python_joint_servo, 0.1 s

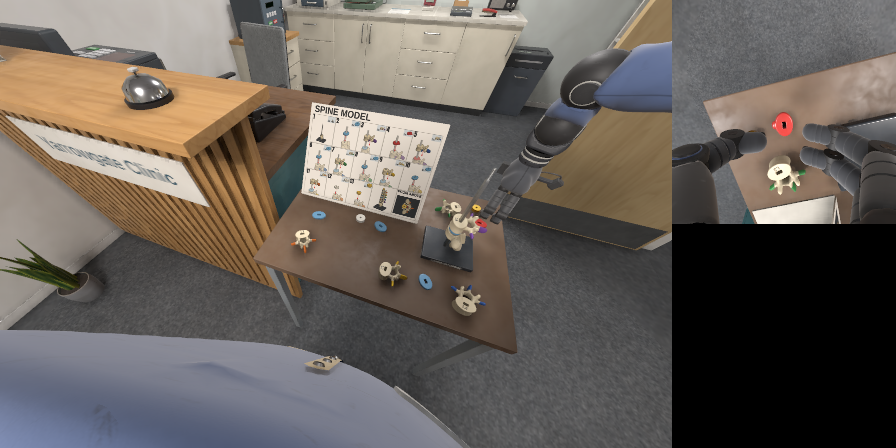R joints 115 36 -119 108 -70 15 -8, 742 -199 71, 0 1 -100, -98 22 1, 40, tips 0 -32 158, 15 31 160, -15 30 160. Torso joints 525. Base. Camera 125 28 575, 57 27 -78, 43 -90 -1
arm.servo_j([2.010, 0.633, -2.079, 1.888, -1.230, 0.261, -0.142])
arm.gripper.move(0.040)
arm.move_thumb(0.000, -0.032, 0.158)
arm.move_index(0.015, 0.031, 0.160)
arm.move_middle(-0.015, 0.030, 0.160)
torso.move(0.525)
base.move(0.000, 0.000, 0.000)

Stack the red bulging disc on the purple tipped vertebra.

arm.servo_j([1.990, 0.622, -2.086, 1.882, -1.218, 0.238, -0.132])
arm.move_middle(-0.015, 0.031, 0.160)
